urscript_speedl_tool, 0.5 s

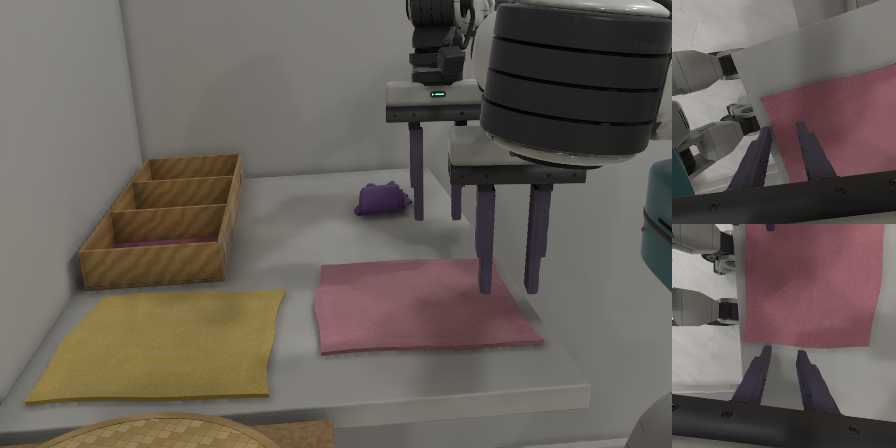R 120 299 876, -1 100 -9, -100 0 9, 37. L 170 318 690, 1 100 9, -100 0 9, 37. Base. Camera 373, -2 34 94, 100 5 0

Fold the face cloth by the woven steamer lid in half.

speedl(in_tool([-0.001, -0.001, 0.000, 0.00, 0.00, 0.00]), a=5) # right
rq_move(182) # right
speedl(in_tool([-0.001, 0.001, 0.000, 0.00, 0.00, 0.00]), a=5) # left
rq_move(181) # left
set_base([-0.014, -0.002, 0.218])
